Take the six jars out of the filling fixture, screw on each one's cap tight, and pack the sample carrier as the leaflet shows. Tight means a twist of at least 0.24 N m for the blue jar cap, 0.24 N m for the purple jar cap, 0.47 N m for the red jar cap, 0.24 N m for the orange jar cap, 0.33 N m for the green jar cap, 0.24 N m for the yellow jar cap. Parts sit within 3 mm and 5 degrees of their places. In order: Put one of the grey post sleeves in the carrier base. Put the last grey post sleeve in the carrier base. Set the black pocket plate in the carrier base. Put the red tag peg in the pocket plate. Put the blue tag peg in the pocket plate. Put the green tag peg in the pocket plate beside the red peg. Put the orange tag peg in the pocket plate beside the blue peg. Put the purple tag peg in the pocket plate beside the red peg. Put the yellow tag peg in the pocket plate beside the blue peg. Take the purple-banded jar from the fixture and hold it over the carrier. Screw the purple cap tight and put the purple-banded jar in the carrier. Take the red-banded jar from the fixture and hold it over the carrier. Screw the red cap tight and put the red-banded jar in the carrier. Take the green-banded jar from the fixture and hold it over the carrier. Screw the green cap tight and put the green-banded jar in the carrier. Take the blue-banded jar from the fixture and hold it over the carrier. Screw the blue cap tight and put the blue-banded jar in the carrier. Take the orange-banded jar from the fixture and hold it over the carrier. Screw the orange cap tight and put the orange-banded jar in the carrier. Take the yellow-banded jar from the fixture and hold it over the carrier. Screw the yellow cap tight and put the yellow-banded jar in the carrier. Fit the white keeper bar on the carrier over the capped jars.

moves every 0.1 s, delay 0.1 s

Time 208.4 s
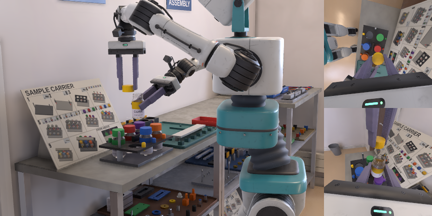C510 R474567645428550452445500583046e572524733 L471548641500600499401500514042e491487571

L512510514501497500500
L504508505
hold
hold
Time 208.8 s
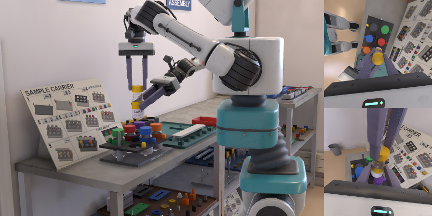C510 R474567645428550452445500583046e572524733 L475551647500600500401500510042e492488573

L500500500
hold
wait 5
L501501499
L501502499
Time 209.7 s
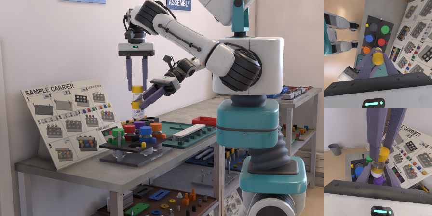C510 R474567645428550452445500583046e572524733 L475552646500600500401500510042e491488573

L500504500
L500506500
L500506500
L500505500
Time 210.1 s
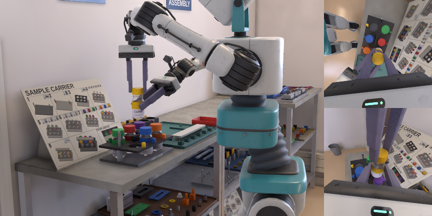C510 R474567645428550452445500583046e572524733 L475554646500600500401500510042e491488573

L500506500
L500506500
L500506500
L500505500
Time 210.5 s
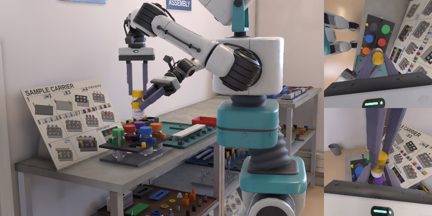C510 R474567645428550452445500583046e572524733 L475556646500600500401500510042e490489573

hold
L500502500
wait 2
R500498500500498500500 L500502500500522500500
R500498500500496500500 L500502500500544500500e497505500
